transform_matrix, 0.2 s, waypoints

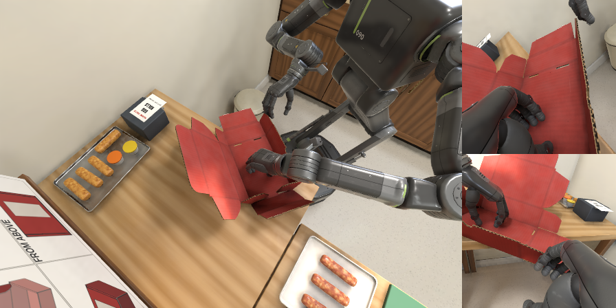R 340 11 903, 13 42 -90, 99 -2 14, 46, tips 15 17 124, 21 77 126, 4 77 125, -13 78 121, -27 80 110. L 482 196 877, 1 0 -100, -45 89 0, 31, tips 15 -24 124, 21 -69 125, 4 -69 125, -12 -70 121, -27 -71 110. Base. Camera 682 444 1539, -15 -45 -88, -94 34 -1
right matrix: -0.040 0.990 0.133 0.340 0.909 -0.020 0.417 0.011 0.416 0.138 -0.899 0.903; gripper: 0.046; thumb: 0.015 0.017 0.124; index: 0.021 0.077 0.126; middle: 0.004 0.077 0.125; ring: -0.013 0.078 0.121; little: -0.027 0.080 0.110
left matrix: -0.891 -0.455 0.009 0.482 -0.455 0.891 0.004 0.196 -0.010 -0.001 -1.000 0.877; gripper: 0.031; thumb: 0.015 -0.024 0.124; index: 0.021 -0.069 0.125; middle: 0.004 -0.069 0.125; ring: -0.012 -0.070 0.121; little: -0.027 -0.071 0.110
base: 0.000 0.000 0.000

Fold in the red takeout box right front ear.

right matrix: -0.039 0.990 0.133 0.358 0.909 -0.020 0.417 0.012 0.416 0.137 -0.899 0.904
left matrix: -0.892 -0.452 0.001 0.479 -0.452 0.892 -0.001 0.196 -0.001 -0.001 -1.000 0.864; gripper: 0.030
